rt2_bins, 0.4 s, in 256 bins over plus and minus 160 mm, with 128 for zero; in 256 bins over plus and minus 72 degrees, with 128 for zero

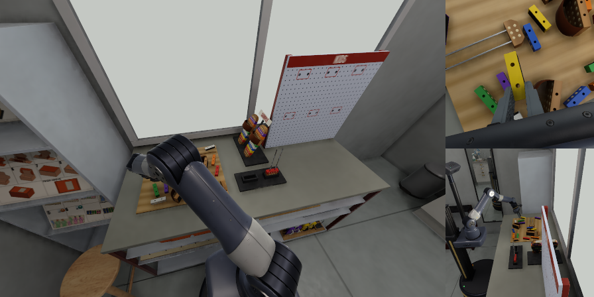R 555 341 129, 36 -20 -91, -14 -98 17, 19. Base. Head -12 43. Camera 22 138 781, 72 -15 -68, -20 -98 0

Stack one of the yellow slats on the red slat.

0 123 54 145 124 153 147 234 128 128 128 128 128
